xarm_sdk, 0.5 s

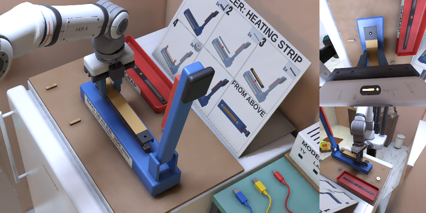R 607 139 106, 0 0 -100, 99 -15 0, 29. Base. Camera 73 -575 1077, 46 46 -76, 75 -66 6
arm.set_servo_cartesian([607.2, 138.5, 106.2, -180.0, -0.1, 81.2])
arm.set_gripper_position(227)
base.move(0.0, 0.0, 0.0)

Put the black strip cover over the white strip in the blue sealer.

arm.set_servo_cartesian([605.8, 135.1, 101.7, -180.0, 0.0, 81.2])
arm.set_gripper_position(0)
base.move(0.1, 0.0, 0.0)
